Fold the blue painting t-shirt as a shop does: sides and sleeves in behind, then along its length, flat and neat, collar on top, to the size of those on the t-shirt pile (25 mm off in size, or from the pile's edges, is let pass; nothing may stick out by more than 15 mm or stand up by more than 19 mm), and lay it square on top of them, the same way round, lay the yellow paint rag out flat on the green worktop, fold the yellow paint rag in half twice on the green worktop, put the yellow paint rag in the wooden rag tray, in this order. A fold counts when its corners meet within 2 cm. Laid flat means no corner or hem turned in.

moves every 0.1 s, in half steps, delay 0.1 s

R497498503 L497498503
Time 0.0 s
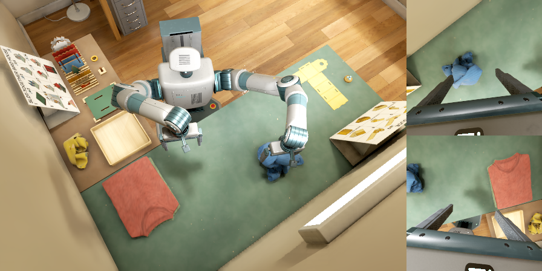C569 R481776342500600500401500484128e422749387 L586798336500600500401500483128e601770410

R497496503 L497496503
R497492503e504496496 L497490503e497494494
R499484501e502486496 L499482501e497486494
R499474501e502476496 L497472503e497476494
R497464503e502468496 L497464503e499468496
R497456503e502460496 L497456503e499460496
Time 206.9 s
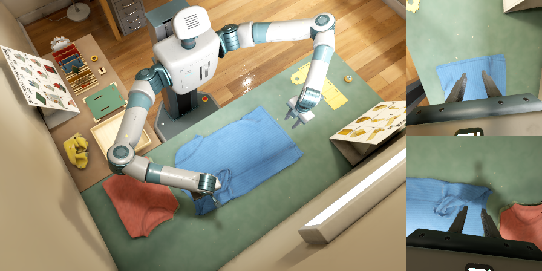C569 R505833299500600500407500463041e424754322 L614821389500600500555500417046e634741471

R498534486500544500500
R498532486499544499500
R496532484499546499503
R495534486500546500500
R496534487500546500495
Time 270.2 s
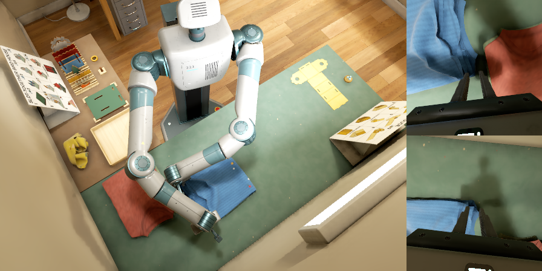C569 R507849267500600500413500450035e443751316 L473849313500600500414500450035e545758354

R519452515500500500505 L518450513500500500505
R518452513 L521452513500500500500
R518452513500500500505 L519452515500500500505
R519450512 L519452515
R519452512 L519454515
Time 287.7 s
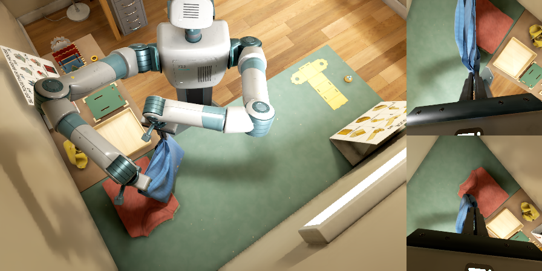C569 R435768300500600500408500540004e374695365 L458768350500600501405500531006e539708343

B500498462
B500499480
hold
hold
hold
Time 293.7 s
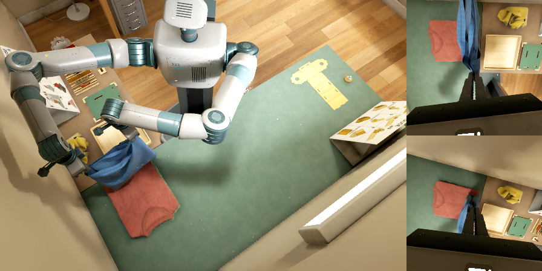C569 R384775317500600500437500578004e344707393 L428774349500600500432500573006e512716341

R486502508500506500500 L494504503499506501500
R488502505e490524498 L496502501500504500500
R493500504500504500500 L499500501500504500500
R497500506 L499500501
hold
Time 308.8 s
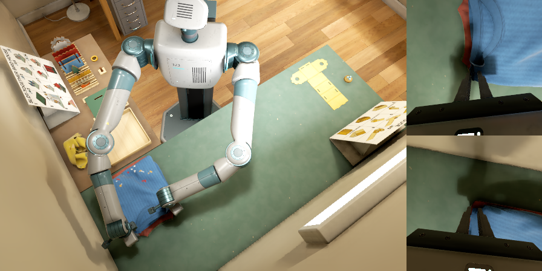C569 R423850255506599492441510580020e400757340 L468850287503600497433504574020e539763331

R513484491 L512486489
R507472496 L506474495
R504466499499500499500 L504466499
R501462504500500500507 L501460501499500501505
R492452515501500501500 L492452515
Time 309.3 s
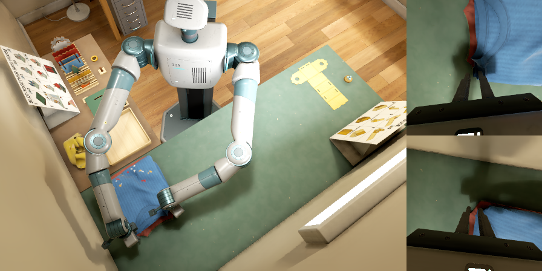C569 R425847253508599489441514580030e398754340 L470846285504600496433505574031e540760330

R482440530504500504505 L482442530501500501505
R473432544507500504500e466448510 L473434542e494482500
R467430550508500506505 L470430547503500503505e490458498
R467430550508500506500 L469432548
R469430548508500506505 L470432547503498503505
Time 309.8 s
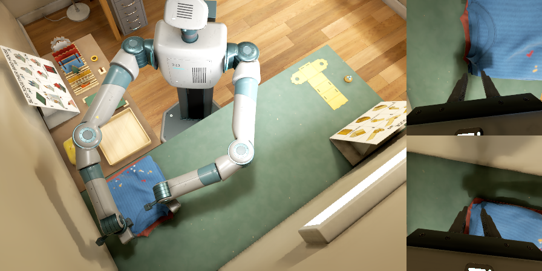C569 R420834259505600492441509580040e389741344 L465833292502600497433504574040e540752330

R470432547510500505500 L470434547504500502500
R472430546510500505505 L472432546504500502505
R472430546508500506500 L470432544504500502500
R473434544508500506500 L472436543503500503500
R480452532 L480454532
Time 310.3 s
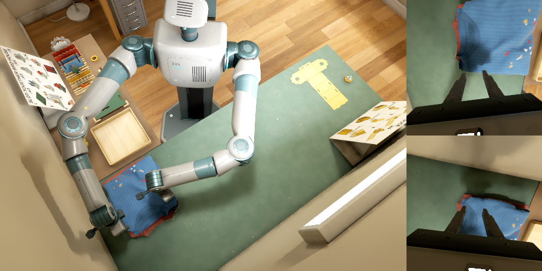C569 R413820269501600498441503581050e381731349 L458819301501600499432501574050e538744330

R492474518
L500492506
hold
hold
hold
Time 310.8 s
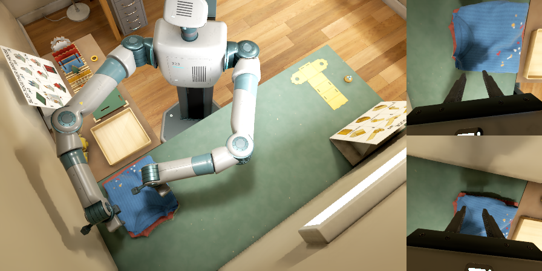C569 R411815271500600500441500581050e380729349 L456815304500600500433500574050e537742330

L505500509499500501506
L509502513496500504511
L515508522494502508500
L520510533490504512513
L528516548485504519500
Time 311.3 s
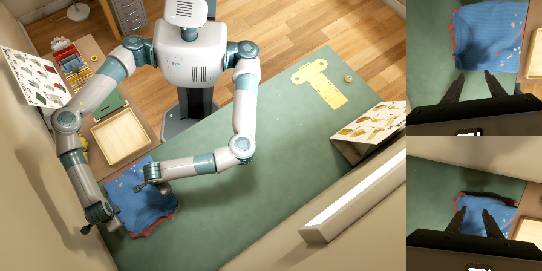C569 R411815272500600500441500581050e380729349 L457816306497600497433500574074e543743329

L536518559481506523514
L540520567478506526500
L540522569478506526513
L536528568479506528500
L530534565479508528508
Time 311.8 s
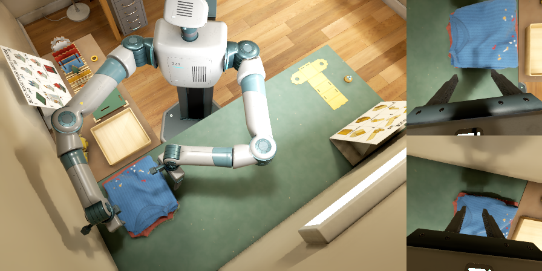C569 R411815272500600500441500581050e380729349 L465821318480596482436501577101e564747330

L525544562479506528500
L521554560479506528507
L518562557481506529500
L517564553479506530507
L517562550481504529500
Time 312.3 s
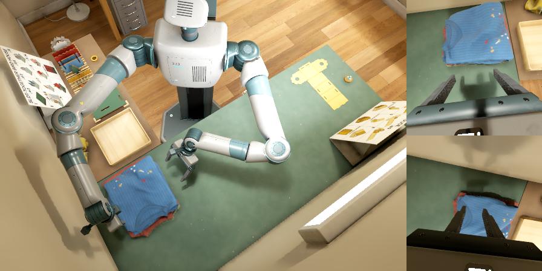C569 R411815272500600500441500581050e380729349 L469832331459586469439500580124e580765336

L517556547481504526504
L514546542482504522500
L512536533487504518500
L508526523490502512500
L504516516494502508500
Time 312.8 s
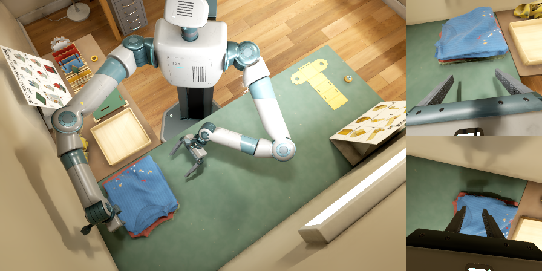C569 R411815272500600500441500581050e380729349 L472843339445573460442500581127e591785345

L501508507
hold
L501500501499500501500
hold
hold
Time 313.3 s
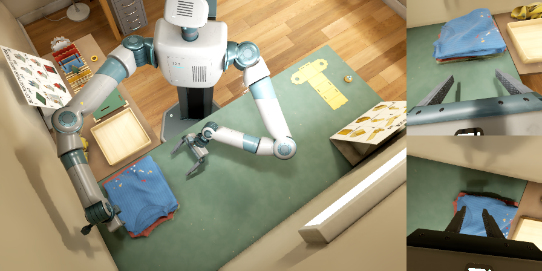C569 R411815272500600500441500581050e380729349 L473844340443571459442500582127e593787347

hold
L500498503500500500468
hold
hold
hold
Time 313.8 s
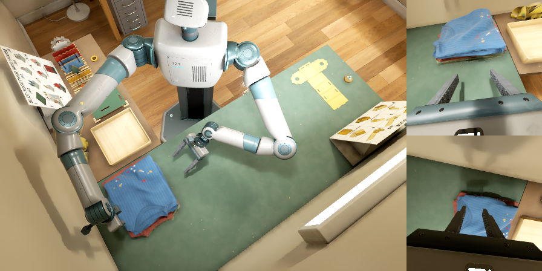C569 R411815272500600500441500581050e380729349 L473844341442571459442500582095e593787347

L501498501500500500468
hold
hold
hold
L500498503500500500467
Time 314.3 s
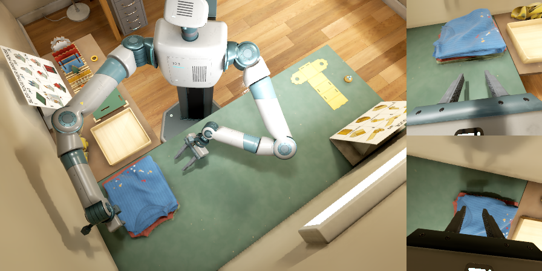C569 R411815272500600500441500581050e380729349 L473844341442571459442500582063e593787347

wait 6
L500500500
hold
hold
L499500501
hold
hold
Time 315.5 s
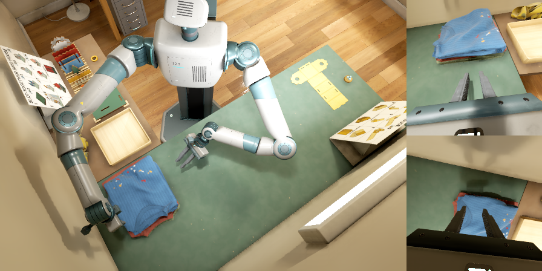C569 R411815272500600500441500581050e380729349 L473845340442571459442500582030e593787347

hold
R500498506500498500505 L499496501500500500505
R497498508499496501506 L499494501501500499507
R491498517497492503500 L497488500503498497500
R486498524496490504507 L496484498503498494508
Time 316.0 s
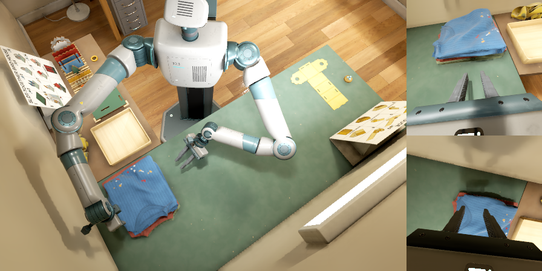C569 R411815273499600499439500579056e379729350 L472844340443572460442500581037e592786346

R480498532496486504500 L493480496506498492500
R475498540493482504509 L489476494507498490512
R467498547491476505500 L486470494510498488500
R461500555491472508511 L483464494510498485513
R458500558490470510500 L483460491512498483500
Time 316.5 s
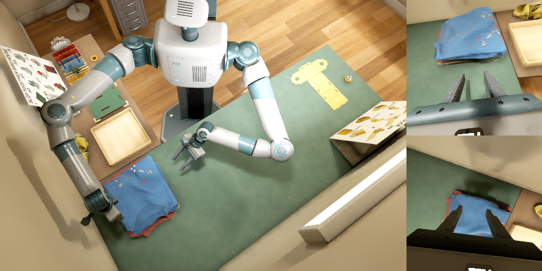C569 R405816281496600493428502570083e368726358 L470839339449578463441500581070e585778340

R457500562490470510510e440484550 L483458491512496483513
R458500564490468510500 L485460490513496482500
R459500568490468510508 L483458491513496482513
R463506572488468508500 L481458488513498482500
R466514578486468508505 L478460488512498483507
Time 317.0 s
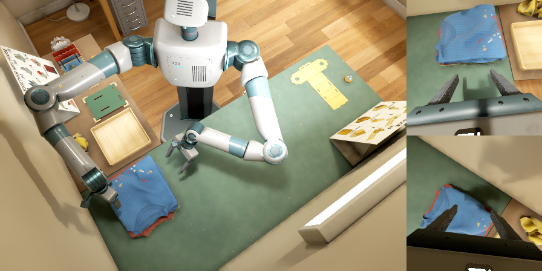C569 R396816294491598483414501551101e353723371 L466830336461587470439500579096e573764333

R473522583481466506500 L469462485513496482500
R481526586477464505505e420546591 L464464485515496481506
R488532593474464505500 L455466484516496479500
R492536597473462503504 L450468484516498479505
R496536602470462503500 L444468484516498482500
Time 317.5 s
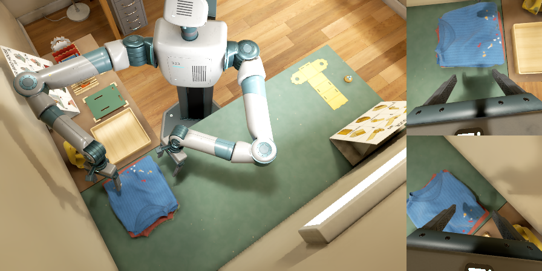C569 R391823313494593465403503526115e336732391 L457823332475594479437500578114e557752330

R499538605472462502505e433578628 L443470482516498482505
R498538603472464502500 L441470481518496481500
R497536599472464502504 L441472481516496479504
R497534590473466503500e464558637 L444476481515496481500
R500530582476468503500 L451476483512498483503
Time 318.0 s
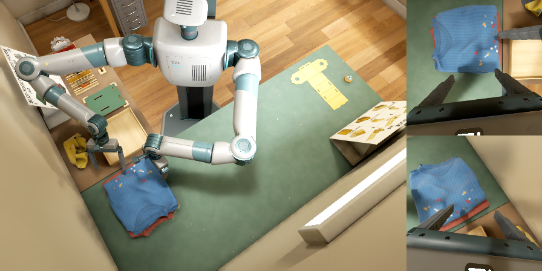C569 R390831334505584445400504497124e324747421 L444817328490599491435500576123e536745330

R500526571479472503500 L459478486512498486500
R501520562482476501504 L466478488509498489500
R501518551484482501500 L473484492507498490500
R500514541489486500500 L478488494504498493500
R500508527493490501500 L485492498503500494500
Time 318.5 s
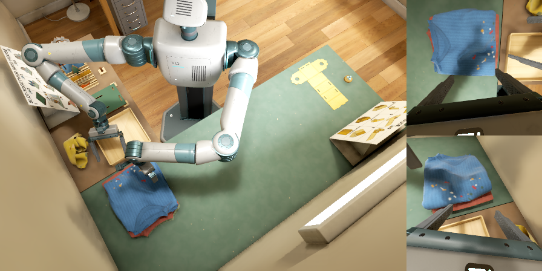C569 R389836346514576436402501480128e322752441 L436814325499600499434500575126e522743333

R499506520496492501500 L490494498
L497496500501500499500
hold
hold
hold
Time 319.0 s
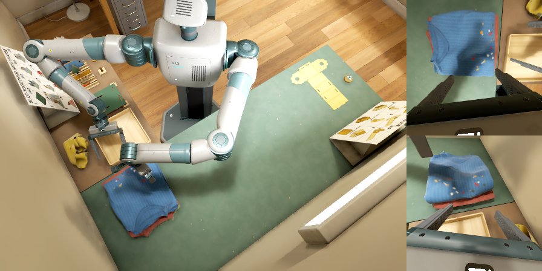C569 R389837349515574435403500477128e322752445 L435813325500600500434500575126e520743333

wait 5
R503496500499502499500
R501496499499502496497
R499496496500504492507
R495494494502508487495
R492492488505512482500
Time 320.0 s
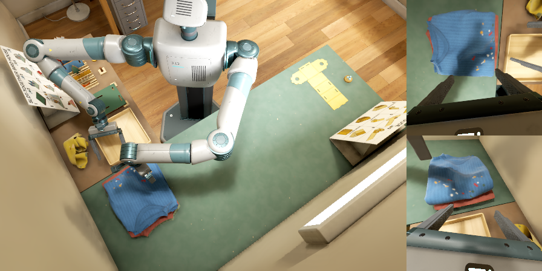C569 R388837348517574435402504479121e322752446 L435813325500600500434500575126e520743333

R492490486505514476492
R488490481507516472500
R485490478507518466494
R484488477507520463500
R482488475507522463493
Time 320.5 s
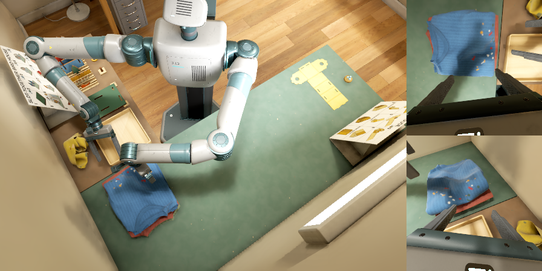C569 R386836344525573436404526492107e322752449 L435813325500600500434500575126e520743333

R481486474507522463500
R483486473507522463494
R484486474508522462500
R485490475508522462494
R488492476507520463500
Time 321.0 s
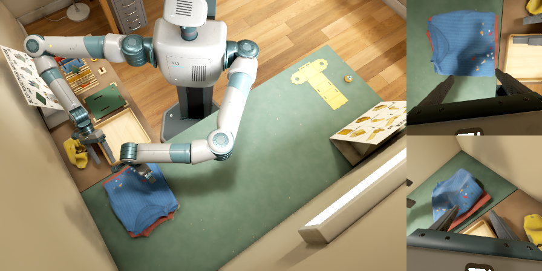C569 R381833338535568435415552510088e322751449 L435813325500600500434500575126e520743333

R489496477507520466496
R492500477505520468500
R494504479507518469496
R498506480507518469500
R499508482505518470496
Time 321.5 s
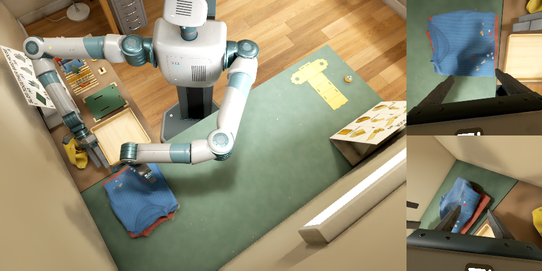C569 R379834332542561433435572525076e322751446 L435813325500600500434500575126e520743333

R499510484505516473500
R500510486504514477500
R499506487504512480496
R500506489503510483500
R500504492505508485500
